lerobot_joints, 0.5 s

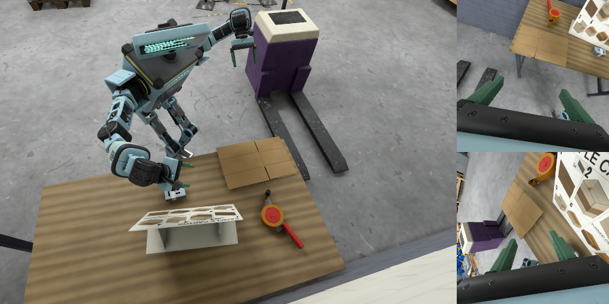R joints 138 50 -79 44 119 -98 -11, 631 -431 330, 26 60 -76, 33 -80 -51, 64. L joints 147 73 -73 127 106 -81 25, 433 260 354, 53 -37 -76, -58 -82 0, 110. Torso joints 345. Base. Camera 946 -675 1115, -28 46 -84, 81 59 5
{"right_j1.pos": 137.8, "right_j2.pos": 50.1, "right_j3.pos": -78.9, "right_j4.pos": 43.6, "right_j5.pos": 119.0, "right_j6.pos": -98.0, "right_j7.pos": -10.7, "right_grip.pos": 58, "left_j1.pos": 147.1, "left_j2.pos": 73.4, "left_j3.pos": -72.9, "left_j4.pos": 126.8, "left_j5.pos": 106.1, "left_j6.pos": -80.9, "left_j7.pos": 24.9, "left_grip.pos": 100, "t1.pos": 344.9, "forward.pos": 0.0, "left.pos": 0.0, "turn_left.pos": 0.0}

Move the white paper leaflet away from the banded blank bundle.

{"right_j1.pos": 137.7, "right_j2.pos": 50.0, "right_j3.pos": -78.9, "right_j4.pos": 43.3, "right_j5.pos": 119.0, "right_j6.pos": -98.0, "right_j7.pos": -10.9, "right_grip.pos": 58, "left_j1.pos": 147.1, "left_j2.pos": 73.3, "left_j3.pos": -73.0, "left_j4.pos": 126.7, "left_j5.pos": 106.1, "left_j6.pos": -80.9, "left_j7.pos": 24.9, "left_grip.pos": 100, "t1.pos": 344.9, "forward.pos": -16.8, "left.pos": -90.0, "turn_left.pos": 4.7}
